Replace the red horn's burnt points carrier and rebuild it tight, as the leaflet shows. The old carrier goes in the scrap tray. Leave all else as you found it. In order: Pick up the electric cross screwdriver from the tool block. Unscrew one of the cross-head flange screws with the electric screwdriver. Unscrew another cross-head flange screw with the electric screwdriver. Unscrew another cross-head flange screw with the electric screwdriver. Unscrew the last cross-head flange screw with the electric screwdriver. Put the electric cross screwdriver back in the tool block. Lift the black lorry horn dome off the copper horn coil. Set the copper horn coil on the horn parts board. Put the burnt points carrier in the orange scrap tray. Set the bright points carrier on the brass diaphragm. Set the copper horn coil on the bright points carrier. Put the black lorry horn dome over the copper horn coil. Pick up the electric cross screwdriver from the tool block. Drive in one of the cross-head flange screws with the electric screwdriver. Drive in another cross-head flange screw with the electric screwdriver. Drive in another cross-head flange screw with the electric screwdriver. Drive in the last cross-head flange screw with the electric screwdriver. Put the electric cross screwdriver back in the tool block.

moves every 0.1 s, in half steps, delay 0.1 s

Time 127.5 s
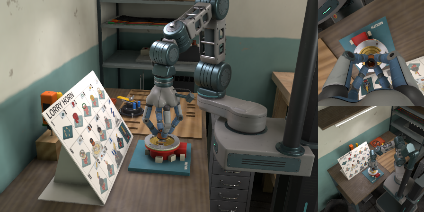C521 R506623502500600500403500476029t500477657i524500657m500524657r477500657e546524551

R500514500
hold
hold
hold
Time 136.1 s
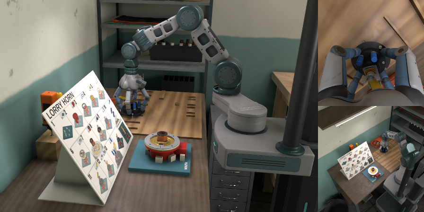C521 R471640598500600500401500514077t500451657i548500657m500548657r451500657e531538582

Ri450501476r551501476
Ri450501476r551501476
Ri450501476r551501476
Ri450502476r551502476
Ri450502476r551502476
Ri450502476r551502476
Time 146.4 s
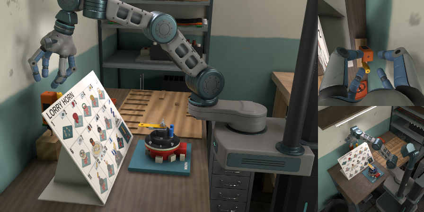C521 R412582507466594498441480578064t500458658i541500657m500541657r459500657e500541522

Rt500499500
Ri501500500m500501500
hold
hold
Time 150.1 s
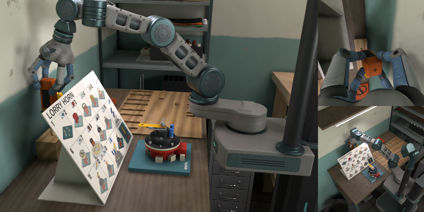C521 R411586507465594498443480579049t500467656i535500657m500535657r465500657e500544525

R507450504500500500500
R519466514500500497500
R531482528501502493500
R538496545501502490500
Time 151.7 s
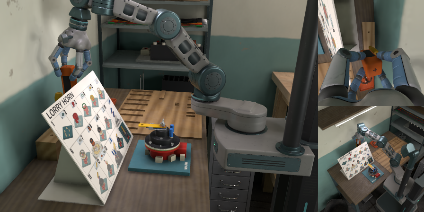C521 R423582528474597498441486580049t500467656i534500657m500535657r465500657e505540537

R489500501
R489500503
R489498503
R489498503
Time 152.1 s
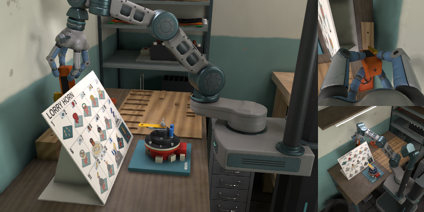C521 R420582528475597498441486580049t500467656i534500657m500535657r465500657e503540536

hold
hold
R500498500
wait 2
R506498500
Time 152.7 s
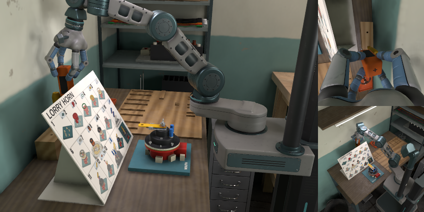C521 R419582528475597498441486580049t500467656i534500657m500535657r465500657e502541535

R508498500t500529485i454501471m500453469r547501470
R511498499
R511498499
R510496495
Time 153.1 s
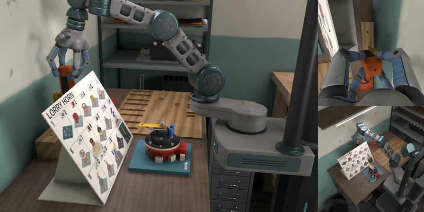C521 R421582528475597498441486580049t500467656i534500657m500535657r465500657e503540536

R508494488
R504488466500500503500
R496484448502498507500
R485482439503498511500
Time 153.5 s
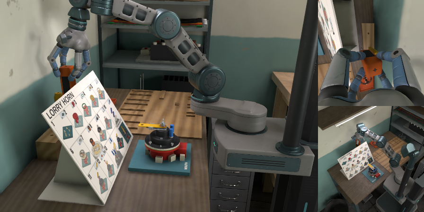C521 R422581525474596498442486580049t500467656i534500657m500535657r465500657e505539535

R474480445502500515500
R468482461502500518500
R463486478504500522500
R465488485503500521500
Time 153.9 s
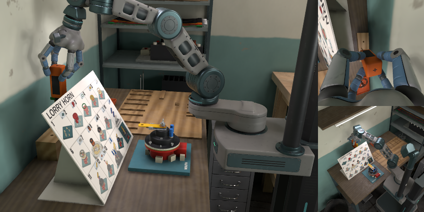C521 R416577513462593500443477579049t500467656i534500657m500535657r465500657e505538526

R472490489502500518500
R484492494501500511500
hold
R499496501
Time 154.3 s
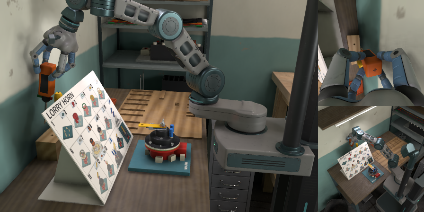C521 R410576511453588502446470579049t500467656i534500657m500535657r465500657e506539527

hold
hold
R496498502
R490498502
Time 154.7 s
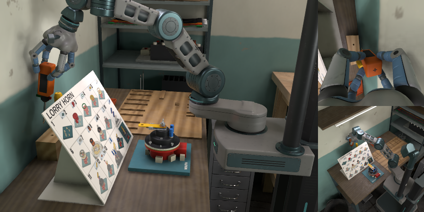C521 R410576511453588501446470579049t500467656i534500657m500535657r465500657e505539527

R486500501
R487500502
R492496503
R495496503500500503500
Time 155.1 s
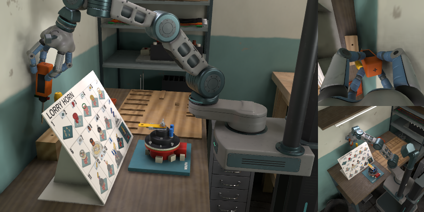C521 R408576512453588501446470579049t500467656i534500657m500535657r465500657e503540525

hold
hold
R501498499
hold
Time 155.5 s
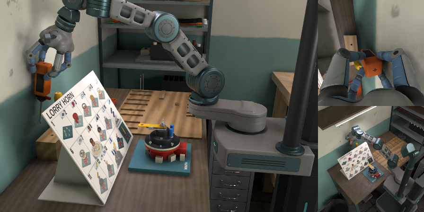C521 R407576512453588501446470579049t500467656i534500657m500535657r465500657e503540525

hold
R517480499500498503500
R535462497499498507500
R558440495498496514500e563468535
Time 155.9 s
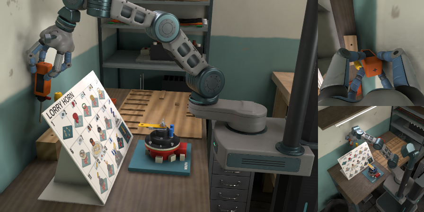C521 R409574511451587501446469578049t500467656i534500657m500535657r465500657e507538527

R571426496498492520500t500529486i454501471m499453469r547501470e583462548
R578418500497490524500i454501471m499453469r547501470
R581418502494488524500i454501471m499453469r547501470
R583420507493486523500i454501471m499453469r547501470
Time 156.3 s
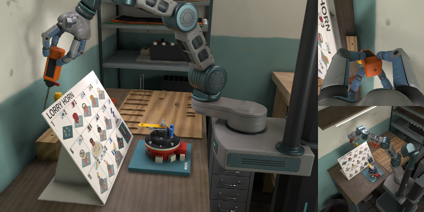C521 R421561511440580498447463576049t500467656i534500657m500535657r465500657e521532535

R584422511491484522500i454501471m499453469r547501470
R588426509491482522500i454501471m499453469r547501470
R591432509493480520500i454501471m499453469r547501470
R597446506495478514500i454501470m499453469r547501469
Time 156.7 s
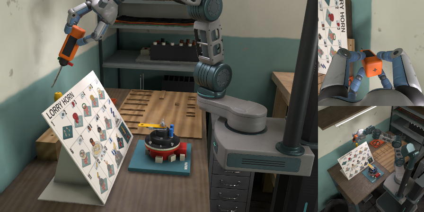C521 R441543512427566485445457572049t500467656i534500657m500535657r465500657e548524556

R603462501499476507500i454501470m499453469r547501469
R603480495501472501500i454501471m499453470r547501470
R599494492504470496500i454501471m499453469r547501470
R591510488505472491500i454501471m499453469r547501470
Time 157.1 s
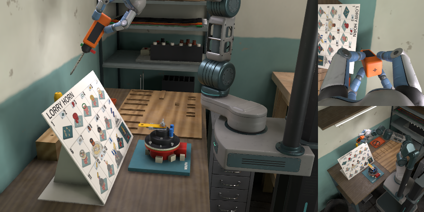C521 R459536512426562473438454563049t500467656i534500657m500535657r465500657e561523566

R585524482509472490500i454501471m499453469r547501470
R577538477512472487500i454501471m499453469r547501470
R568550472513472485500i454501471m499453469r547501470
R555564466515474484500i454501471m499453469r547501470
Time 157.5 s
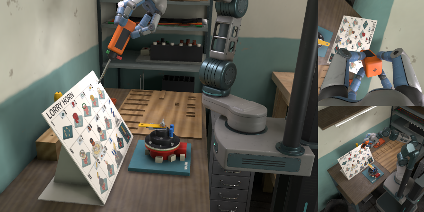C521 R480542508439569462422455544049t500467656i534500657m500535657r465500657e570525575

R545572462517474481500i454501471m499453469r547501470
R539576462517474481500t500529487i454501471m499453469r547501470
R538576464517476481500i454501471m499453469r547501470
R535572467517476481500i454501471m499453469r547501470
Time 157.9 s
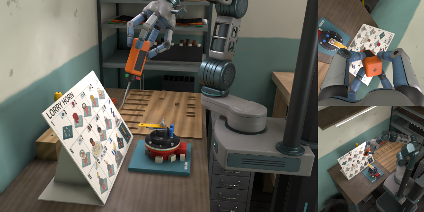C521 R488556501453579461412461526049t500467656i534500657m500535657r465500657e569525574

R529564470516476482500i454501471m499453469r547501469
R519552479515478484500i454501471m499453469r547501469
R510540485515480486500i454501471m499453469r547501469
R504530490515482486500i454501471m499453469r547501469
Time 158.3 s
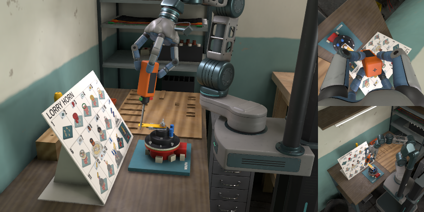C521 R495571495472590465404472504049t500466656i534500657m500534657r465500657e562524568

R501526493513482488500i454501471m499453469r547501469
R498522496511486491500i454501471m499453469r547501469
R500518497509490492500i454501471m499453469r547501469
R501508499505494494500i454501471m499453469r547501469
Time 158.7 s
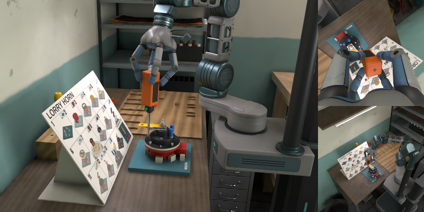C521 R496576494482594471403479492049t500466656i534500657m500534657r465500657e558523563

Ri454501471m499453469r547501469
Ri454501471m499453469r547501469
R500498500i454501471m499453469r547501469
Ri454501471m499453469r547501469
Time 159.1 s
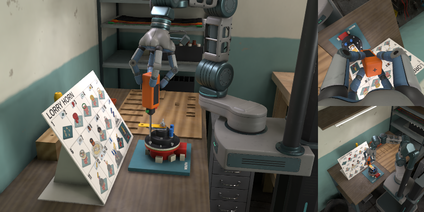C521 R496577494485595473402482489049t500466656i534500657m500534657r465500657e556523562

R500502500i454501471m499453469r547501469
R501508501i454501471m499453469r547501469
R501514501i454501471m499453469r547501469
R501518501i454501471m499453469r547501469
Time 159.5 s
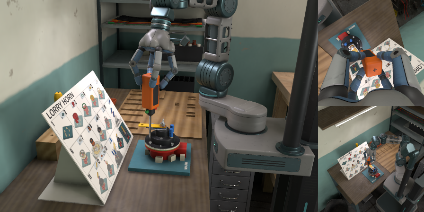C521 R496578494485595472402482489049t500466656i534500657m500534657r465500657e556523562

R500516500i454501471m499453469r547501469
R500512500i454501471m499453469r547501469
R500510500i454501471m499453469r547501470
R500512500i454501471m498453469r547501470
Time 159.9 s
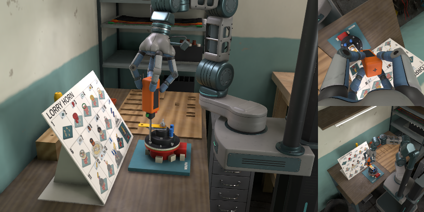C521 R496581494485595472402481489049t500466656i534500657m500535657r465500657e556523562

R500514500i454501471m498453469r547501470
Ri454501471m498453469r547501470
Ri454501471m498453469r547501470
Ri454501471m498453469r547501470
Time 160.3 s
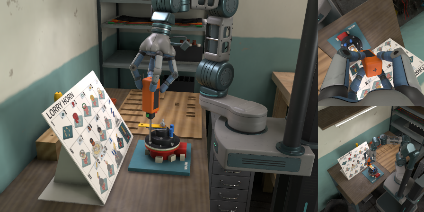C521 R496581494485595472402481489049t500466656i534500657m500535657r465500657e556523562

Ri454501471m498453469r547501470
Ri454501471m498453469r547501470
Ri454501471m498453469r547501470
Ri454501471m498453469r547501470
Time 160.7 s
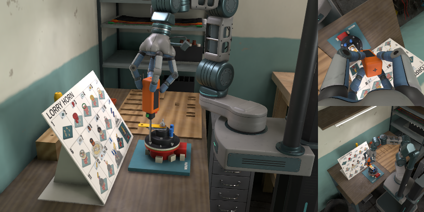C521 R496581494485595472402481489049t500466656i534500657m500534657r465500657e556523562

Ri454501471m498453469r547501470
R500514500i454501471m498453469r547501470
Ri454501471m498453469r547501470
Ri454501471m498453469r547501470
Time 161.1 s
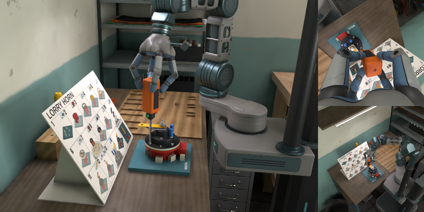C521 R496582494485595472402481489049t500466656i534500657m500534657r465500657e556523562

Ri454501471m498453469r547501470
Ri454501471m498453469r547501470
Rt500528487i454501471m498453469r547501470
Ri454501471m498453469r547501470
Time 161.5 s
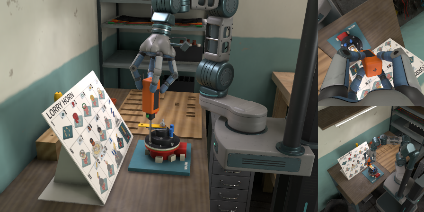C521 R496582494485595472402481489049t500466656i534500657m500534657r465500657e556523562

R499512499i454501471m498453469r547501470
Ri454501471m498453469r547501470
R500512500i454501471m498453469r547501470
R500512500i454501471m498453469r547501470
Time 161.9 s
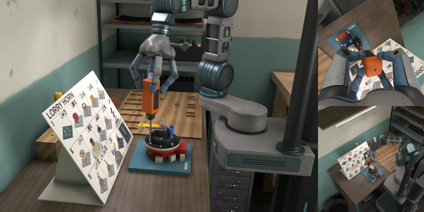C521 R496582494485595472402481489049t500466656i534500657m500534657r465500657e556523562

Ri454501471m498453469r547501470
Ri454501471m498453469r547501469
R500512500i454501471m498453469r547501469
Ri454501471m498453469r547501469
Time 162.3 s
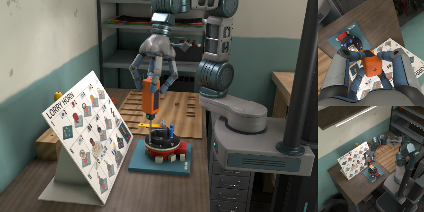C521 R496582494485595472402481489049t500466656i534500657m500534657r465500657e556523562

Ri454501471m498453469r547501470
R500512500i454501471m498453469r547501470
R500512500i454501471m498453469r547501470
Ri454501471m498453469r547501469
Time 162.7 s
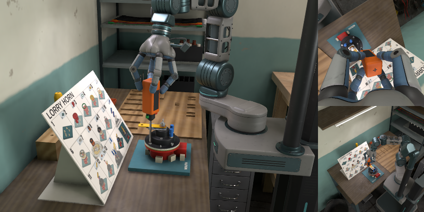C521 R496582494485595472402481489049t500466656i534500657m500534657r465500657e556523562

Ri454501471m498453469r547501469
Ri454501471m498453469r547501469
Ri454501470m498453468r547501469
Ri454501470m498453468r547501469
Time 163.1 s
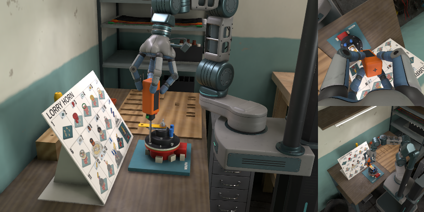C521 R496582494485595472403481488049t500466656i535500657m500534657r465500657e556523562

Ri454501470m498453468r547501469
R499512501i454501471m498453469r547501470
Ri454501471m498453469r547501470
Ri454501470m498453468r547501469
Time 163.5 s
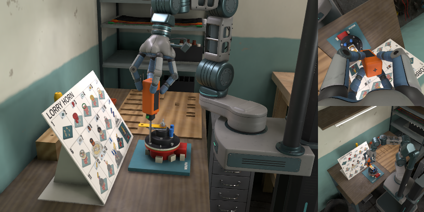C521 R496582493485595472403481487049t500466656i535500657m500535657r465500657e556523562

R499510501499504499500i454501470m498453468r547501469
R499508501499498499500i454501470m498453468r547501469
R499504501501492499500i454501470m498453468r547501469
R497500500501490499500i454501470m498453468r547501469
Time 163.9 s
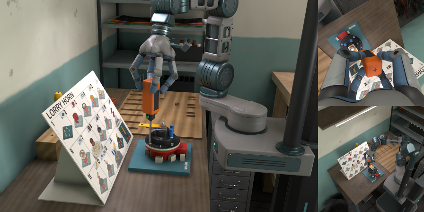C521 R496582494486595472403481485049t500466656i534500657m500534657r465500657e556523562

R499494499500490500500i454501471m498453469r547501469
R500480500i454501471m498453469r547501469
R503470500i454501471m498453469r547501469
R509474492500502500500i454501471m498453469r547501469
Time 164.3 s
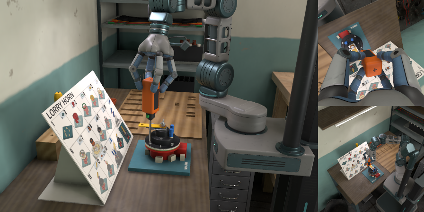C521 R496580494488595471404481479049t500466656i534500657m500534657r465500657e555523561

R517484483499506499500i454501471m498453469r547501469
R534492471499510499500i454501471m498453469r547501469
R551496467500514500500i454501471m498453469r547501469
R560498487500512500500i454501471m498453469r547501469
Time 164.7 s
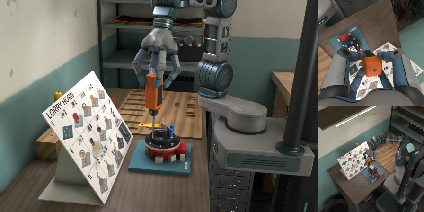C521 R501577489487595472403482484049t500466656i534500657m500534657r465500657e556523562

R560498508i454501471m498453469r547501469
R552498522500502500500i454501471m498453469r547501469
R539500522i454501471m498453469r547501469e524500530
R521500513i454501471m498453469r547501469
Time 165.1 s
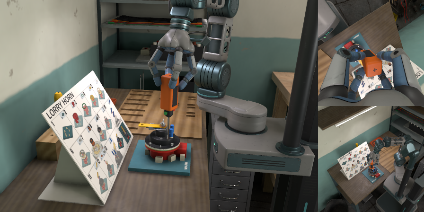C521 R512577491485595472402482489049t500466656i534500657m500534657r465500657e561524570

R507498504500500500500i454501470m498453468r547501469
R499500499i454501470m498453468r547501469
R499500499i454501471m498453469r547501469
Ri454501471m498453469r547501469
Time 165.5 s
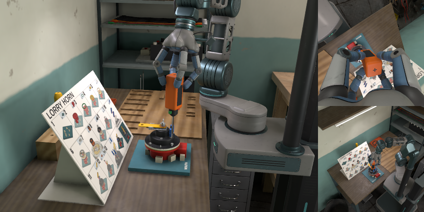C521 R514578492485595472402482489049t500466656i534500657m500534657r465500657e562524570

R501502501i454501471m498453469r547501469
R500512500i454501470m498453468r547501469
R503516500i454501470m498453468r547501469
R501516501i454501470m498453468r547501469
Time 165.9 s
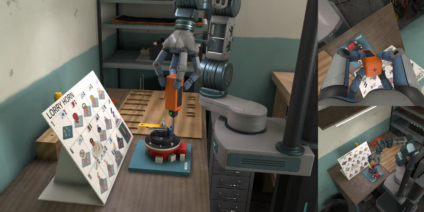C521 R514579492485595472402482489049t500466656i534500657m500534657r465500657e562524571

R500514500i454501471m498453469r547501469
R500512500i454501471m498453469r547501469
R501512501i454501470m498453468r547501469
R500514500i454501470m498453468r547501469
